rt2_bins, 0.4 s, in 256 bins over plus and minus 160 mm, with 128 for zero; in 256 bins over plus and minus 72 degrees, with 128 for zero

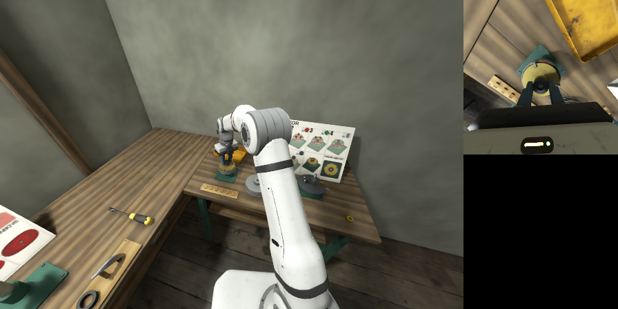R 633 224 100, -1 1 -100, 58 -81 -1, 31. Base. Camera 9 156 662, 77 5 -63, 7 -100 0

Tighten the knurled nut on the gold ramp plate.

0 128 128 128 127 129 67 194 128 128 128
